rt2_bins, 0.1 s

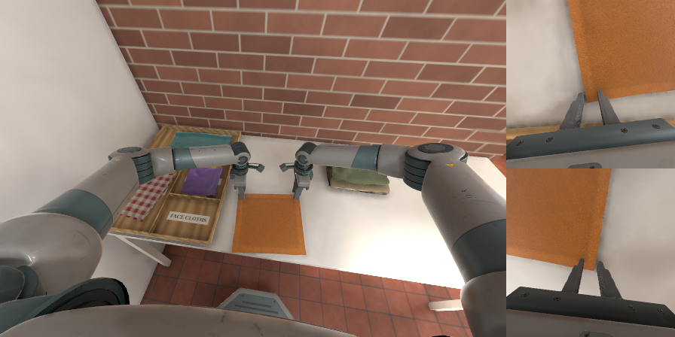R 622 -126 829, -6 -1 -100, 99 11 -6, 32. L 590 127 828, -5 0 -100, -99 -11 5, 33. Base. Head 8 50. Camera 134 11 1577, 63 9 -77, 14 -99 0

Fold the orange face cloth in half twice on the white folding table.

0 128 128 126 128 128 128 191 129 129 126 128 128 128 189 128 128 128 128 128
